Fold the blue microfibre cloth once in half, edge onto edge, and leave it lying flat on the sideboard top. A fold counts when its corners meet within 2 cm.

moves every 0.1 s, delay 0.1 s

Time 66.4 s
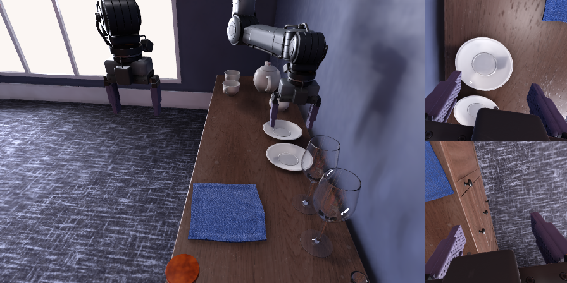C534 R452575390500600500400500509094e420531474 L556593407500600500400500509094e526544490

hold
B501500496
B504498486
B507496472
B511494458
B514493447
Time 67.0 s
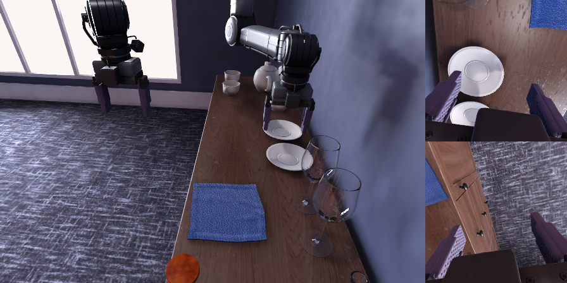C534 R443575389500600500401500515094e417531474 L548593399500600500401500515094e523544486

B516492438
B517491432
B518490429
B518490428
B517490431
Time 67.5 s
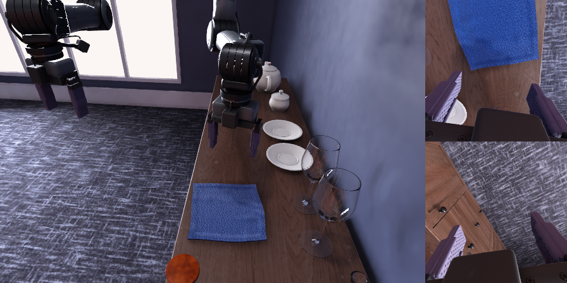C534 R404575390500600500408500539094e401531479 L508593374500600500408500539094e507544464

B516491436
B514493445
B511494455
B508496467
B505498480
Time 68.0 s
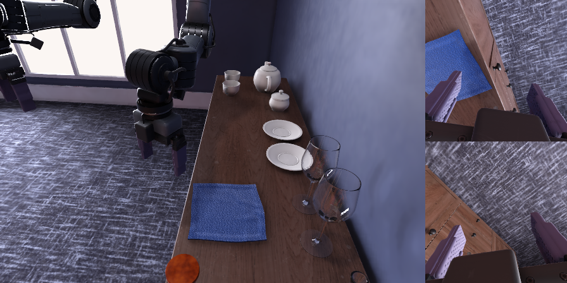C534 R371575399500600500419500558094e387531487 L469593361500600500419500558094e487544449

hold
hold
hold
hold
hold
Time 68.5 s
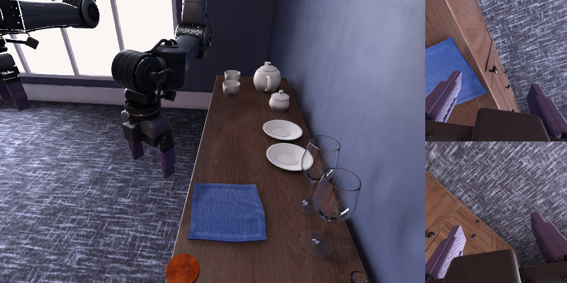C534 R368575400500600500420500560094e385531488 L466593360500600500420500560094e483544447

hold
L508502497500504500494
L516504492500508500481
L525505488500512500500
L530507486500516500469
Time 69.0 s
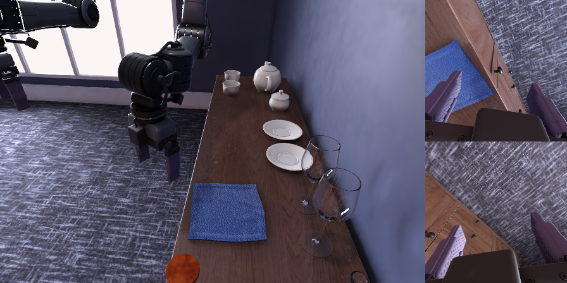C534 R368575400500600500420500560094e385531488 L470595358500600500425500566094e484544445

L533508485500517500500
L534509484500517500470
L533510484500517500500
L532511485500517500486
L532514485500517500500
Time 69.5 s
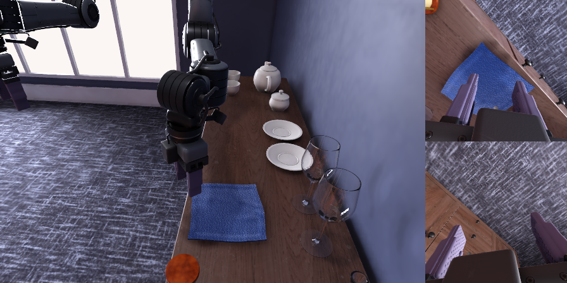C534 R368575400500600500420500560094e385531489 L489600349500600500451500587043e490542437

L531517485500517500500
L529520486499517500500
L526523488499518500500
L521527491500517500500
L516528493500515500500
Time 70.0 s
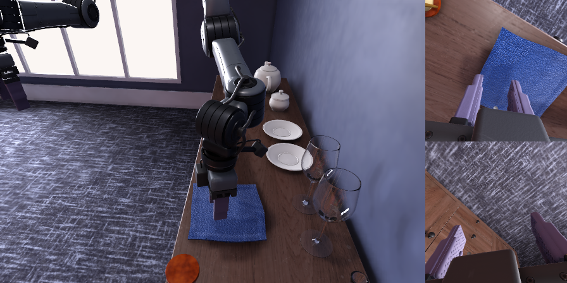C534 R368575400500600500420500560094e385531489 L505611342500600500483500598037e504537426

L510523495499511500500
L506516498499508500500
L502508499
L500502499500501500500
hold
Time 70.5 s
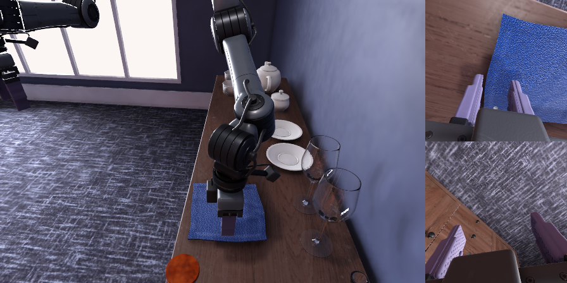C534 R368575400500600500420500560094e385531489 L509620340500600500499500600037e511532420

hold
L501509500
L502518500
L502521499
L501521499500501500500
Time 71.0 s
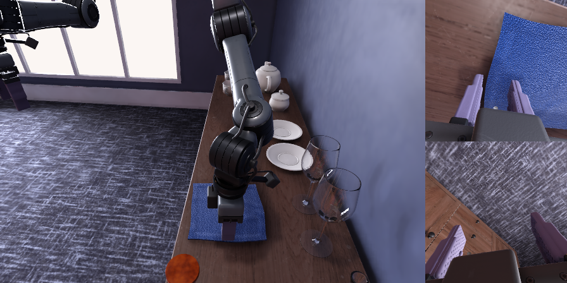C534 R368575400500600500420500560094e385531488 L509625340500600500499500600037e511531418

L500516499
L501509500
hold
hold
hold
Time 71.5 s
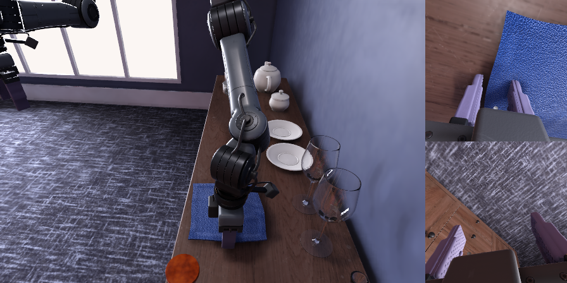C534 R368575400500600500420500560094e385531488 L510631339500600500500500600037e510528413

hold
L500502501
L500503501500500500490
L500502502
L500502503500500500481
L500502504
L499502505500500500476
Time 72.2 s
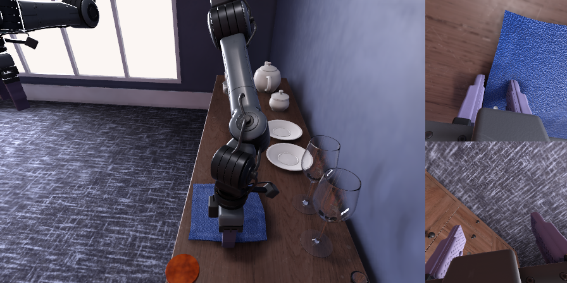C534 R368575400500600500420500560094e385531488 L510631340500600501499499600026e510528413

L499502504
L499503504499500500495
L499503505500500500495
L499503505
hold
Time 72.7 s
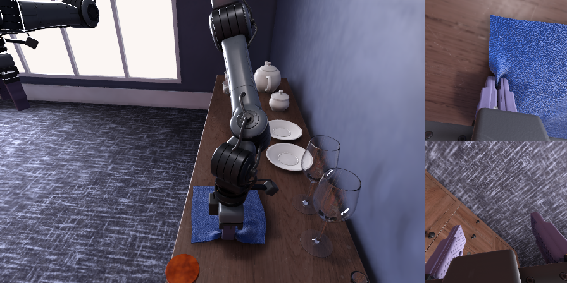C534 R368575400500600500420500560094e385531488 L510631341500600500499500600005e510530416

L499504504
hold
hold
L499496505496500499500
L499487508492500499500
L500478513488500500490e522518549
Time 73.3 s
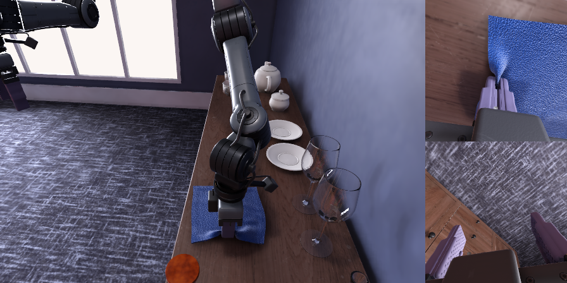C534 R368575400500600500420500560094e385531488 L509629342500600496499504600005e512532419

L501470516485500500500e528514557
L500472527485500500500
L499478536486500501500
L499491542487501501500
L500502543489500500500
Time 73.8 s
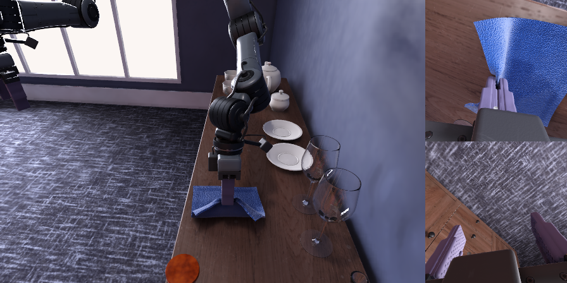C534 R368575400500600500420500560094e385531488 L509616356501595470499530595004e525538451

L500514541492500500500
L500522535494500500500
L500522525
L500517515e499500511
L500509506499500500500e497501505
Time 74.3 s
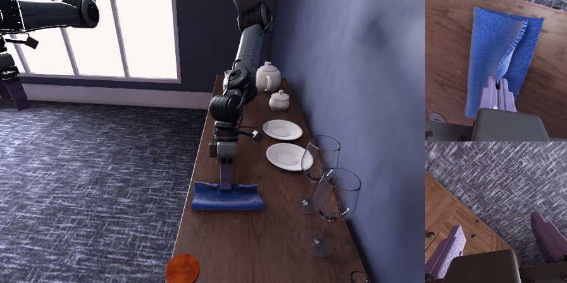C534 R368575400500600500420500560094e385531488 L509625375501592460500540592004e533534473

hold
L500501500
hold
hold
hold
L500499500500500500514
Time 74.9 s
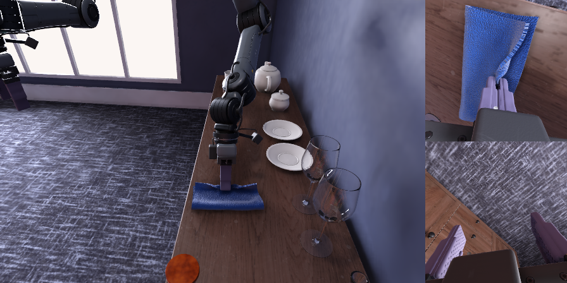C534 R368575400500600500420500560094e385531488 L509627375501591459500541591004e533535474

hold
hold
hold
hold
hold
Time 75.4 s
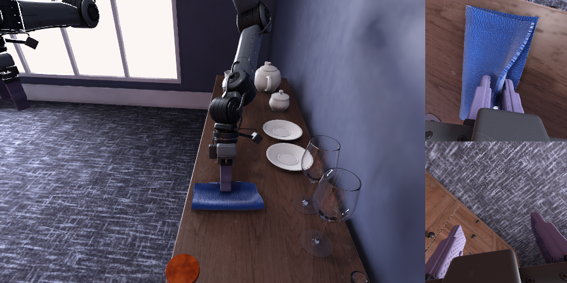C534 R368575400500600500420500560094e385531488 L509627375501591460499540591018e533535474

hold
L500498507
L500494516499500500525
L500483521497500500500
L500470520494500500540
L500462514493500500540
